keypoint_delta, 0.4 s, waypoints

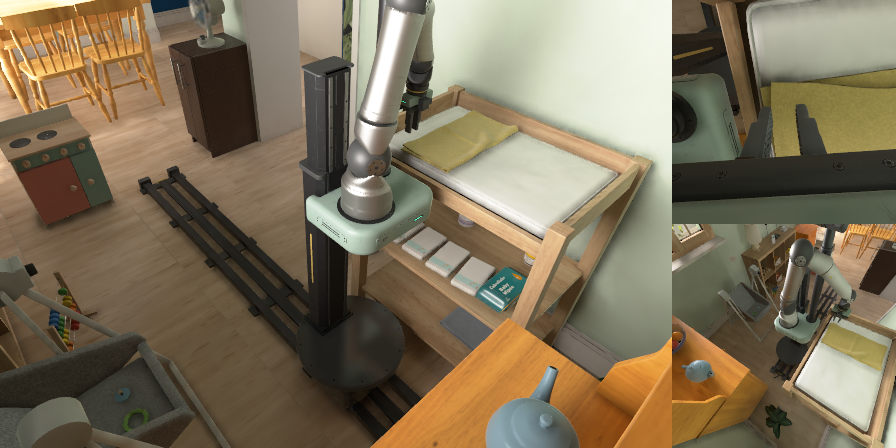R 252 709 1321, 0 100 0, 75 0 66, 23. Base. Camera 1689, 0 65 76, 100 -1 0

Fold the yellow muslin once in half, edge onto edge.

R494557497499500498499500498 B500500500
